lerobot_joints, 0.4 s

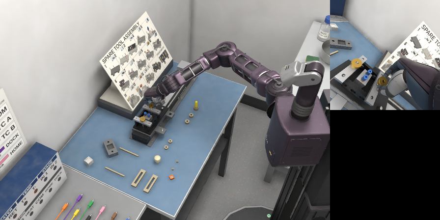R joints 79 65 -97 90 46 -56 74, 555 -388 993, 3 -1 -100, 87 -50 3, 11, tips 12 22 104, 13 54 105, 6 38 53, -8 35 47, -18 35 42. Torso joints 770. Base. Camera 513 865 2391, -1 -66 -75, -100 4 -2
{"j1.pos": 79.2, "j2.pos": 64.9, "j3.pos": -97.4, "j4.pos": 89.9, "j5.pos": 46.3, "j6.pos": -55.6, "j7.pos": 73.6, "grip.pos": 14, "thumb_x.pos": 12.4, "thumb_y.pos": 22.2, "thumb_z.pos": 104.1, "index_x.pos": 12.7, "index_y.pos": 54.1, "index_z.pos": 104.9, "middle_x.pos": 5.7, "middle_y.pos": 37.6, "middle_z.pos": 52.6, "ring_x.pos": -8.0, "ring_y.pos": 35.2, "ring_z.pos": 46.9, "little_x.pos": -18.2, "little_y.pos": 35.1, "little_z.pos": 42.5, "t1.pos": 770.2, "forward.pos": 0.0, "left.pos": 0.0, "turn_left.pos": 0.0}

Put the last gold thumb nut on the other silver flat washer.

{"j1.pos": 78.3, "j2.pos": 64.5, "j3.pos": -97.5, "j4.pos": 89.1, "j5.pos": 45.7, "j6.pos": -54.7, "j7.pos": 74.0, "grip.pos": 0, "thumb_x.pos": 13.2, "thumb_y.pos": 30.4, "thumb_z.pos": 102.3, "index_x.pos": 13.6, "index_y.pos": 46.1, "index_z.pos": 102.6, "middle_x.pos": 5.7, "middle_y.pos": 37.6, "middle_z.pos": 52.5, "ring_x.pos": -8.1, "ring_y.pos": 35.3, "ring_z.pos": 46.7, "little_x.pos": -17.9, "little_y.pos": 35.1, "little_z.pos": 42.4, "t1.pos": 770.2, "forward.pos": 0.1, "left.pos": 0.0, "turn_left.pos": 0.0}
